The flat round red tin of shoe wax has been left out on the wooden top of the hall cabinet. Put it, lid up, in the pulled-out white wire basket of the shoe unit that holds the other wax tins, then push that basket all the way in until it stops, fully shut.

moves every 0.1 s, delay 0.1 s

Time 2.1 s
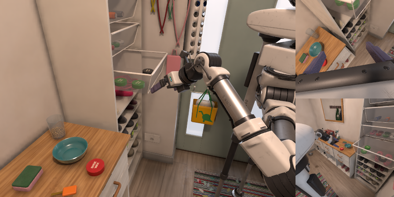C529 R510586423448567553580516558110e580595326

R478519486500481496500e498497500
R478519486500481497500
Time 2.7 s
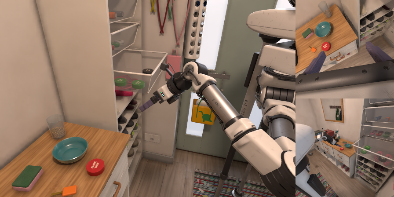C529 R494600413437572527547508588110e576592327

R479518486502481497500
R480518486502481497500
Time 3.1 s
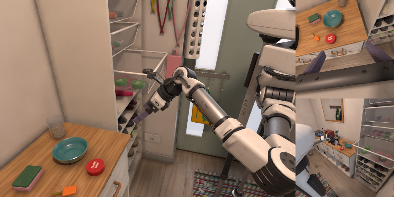C529 R486607408435575512524505597110e573592329

R479519486503482498500
R478520485503483498500
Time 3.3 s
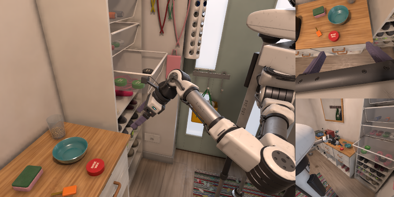C529 R481612404435576503506501600110e569593332

R473524484502488499500
R467530481
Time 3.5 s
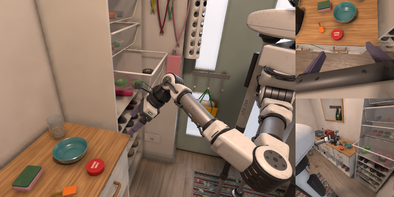C529 R475617401436577498496500600110e567595333

R463534481500499500500
R462536482
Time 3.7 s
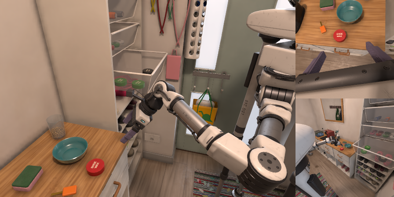C529 R467624396436577497495500600110e566599334

R465534486
R469531489
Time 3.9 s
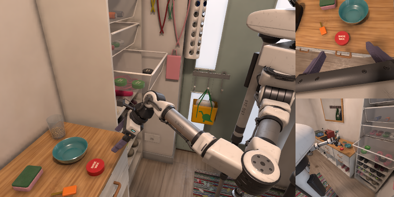C529 R460632393436577497495500600110e564602336

R475525493
R481520496
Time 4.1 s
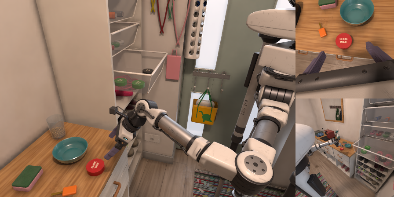C529 R454638391436577497495500600110e562605338

R488512498
hold
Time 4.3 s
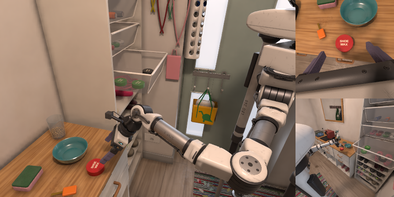C529 R451641391436577497495500600110e561606340

hold
R500500501
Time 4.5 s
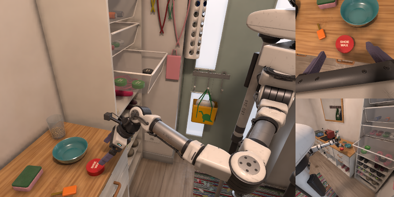C529 R451641391436577497495500600110e561606340

hold
hold
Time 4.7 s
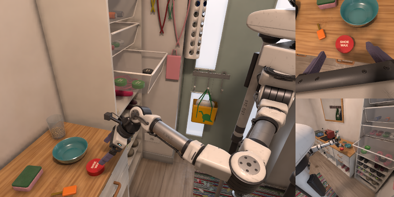C529 R451642391436577497495500600110e561606340

R497510499
R493521497
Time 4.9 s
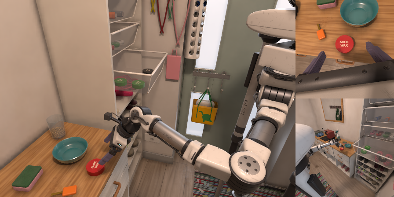C529 R450643391436577497495500600110e561607340

R488529496
R484531497
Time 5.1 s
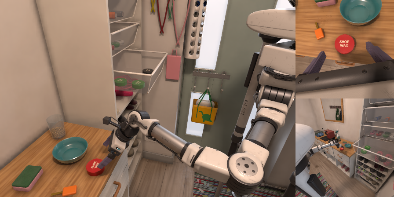C529 R448649390436577497496500600110e560609341

R483530497
R483526498
